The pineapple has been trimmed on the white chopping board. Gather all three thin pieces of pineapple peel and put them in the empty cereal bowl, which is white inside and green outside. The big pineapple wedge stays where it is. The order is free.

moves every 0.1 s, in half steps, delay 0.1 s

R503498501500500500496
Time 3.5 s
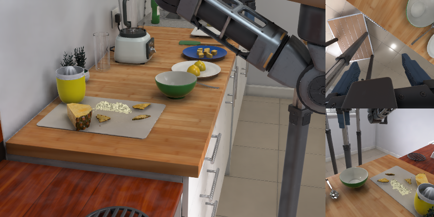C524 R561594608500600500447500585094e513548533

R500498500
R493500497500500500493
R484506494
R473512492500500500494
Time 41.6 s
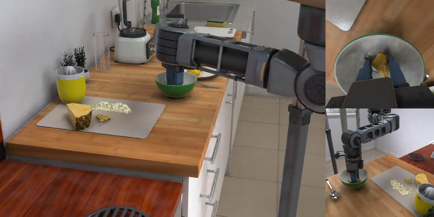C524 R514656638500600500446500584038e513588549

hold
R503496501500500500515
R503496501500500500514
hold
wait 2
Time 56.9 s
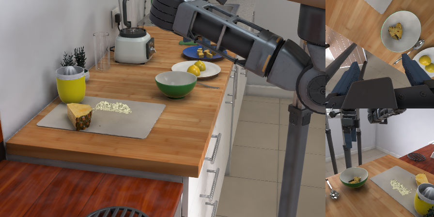C524 R532610623499600500446499584094e510560537

hold
hold
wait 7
R503496498
hold
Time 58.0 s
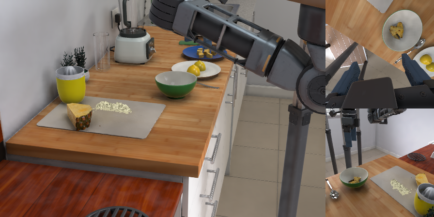C524 R532610623500600500446500584094e510560536

hold
hold
hold
hold
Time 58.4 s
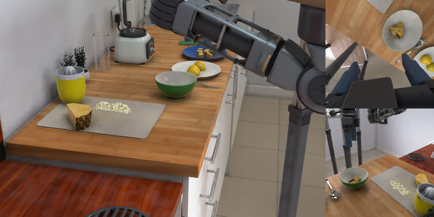C524 R532610623500600500446500584094e510559536

done
